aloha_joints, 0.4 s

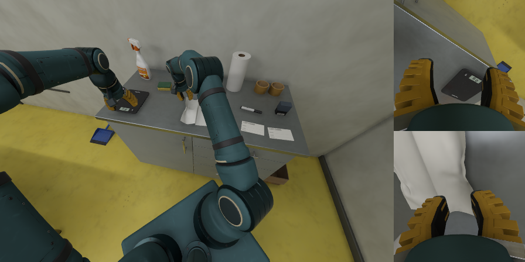R joints 0 53 -17 62 -19 72 41, 653 -332 78, -17 -18 -97, 67 71 -24, 33. L joints -22 38 4 82 -22 63 16, 595 -6 223, 12 -7 -99, 32 95 -3, 62. Torso joints 118. Camera 72 -39 606, 50 -32 -80, -54 -84 0
[-0.379, 0.657, 0.068, 1.435, -0.388, 1.092, 0.275, 0.71, 0.005, 0.930, -0.290, 1.075, -0.332, 1.255, 0.715, 0.38, 0.118]

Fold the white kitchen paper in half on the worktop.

[-0.480, 0.797, 0.115, 1.460, -0.458, 0.882, 0.248, 0.52, 0.132, 0.870, -0.191, 1.075, -0.212, 1.128, 0.591, 0.35, 0.118]
